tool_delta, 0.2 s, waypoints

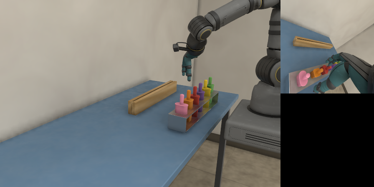R 186 227 944, 1 100 2, 0 -2 100, 69, tips 13 -2 105, 20 81 106, 6 80 106. Base. Camera 452, 0 30 95, 100 -1 0

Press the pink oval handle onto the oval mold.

R495501491500499500501t500499500i500500500m500501500 B500500500
